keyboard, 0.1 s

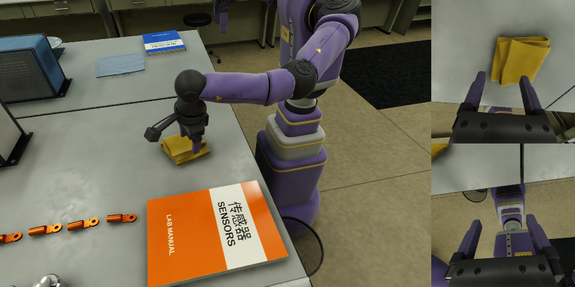R 7 235 750, 0 100 0, -20 0 98, 68. L -77 425 470, -12 98 19, -52 -22 82, 52. Camera 495, -2 68 73, 100 3 0

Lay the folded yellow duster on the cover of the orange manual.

L> a2 f4 w3 k2 l1 x8
